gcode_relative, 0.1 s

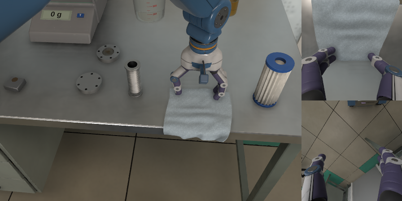R 658 -225 92, 0 0 -100, 0 100 0, 126, tips 0 -75 146, 12 74 147, -12 74 147. L 635 283 17, 1 -1 -100, -71 71 -1, 80, tips 0 49 145, 12 -48 147, -12 -48 147. Camera 252 -32 565, 38 52 -77, 78 -63 -4

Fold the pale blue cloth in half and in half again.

T2 G91 G1 X4.1 Y4.2 Z0.0 A0.0 B0.0 C0.0 S79.9
